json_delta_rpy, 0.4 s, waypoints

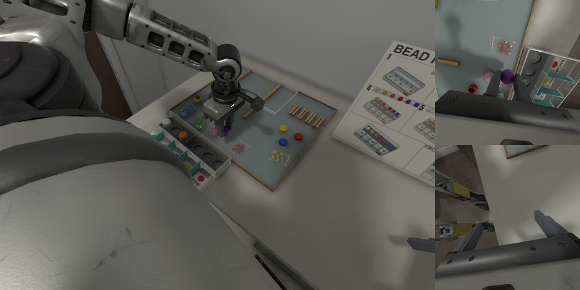R 350 -111 943, -4 50 -86, 100 8 0, 110. L 363 353 884, 1 0 -100, -99 -12 -1, 27. Base. Head 50 53. Camera 88 57 1339, 39 46 -80, 77 -64 0

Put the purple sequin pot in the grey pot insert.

{"right": {"position": {"x": -0.1, "y": 0.9, "z": 0.0}}, "left": {"position": {"x": -68.3, "y": -4.5, "z": -18.9}, "rotation": {"roll": -0.2, "pitch": 0.3, "yaw": 0.4}, "grip": 0.19}}
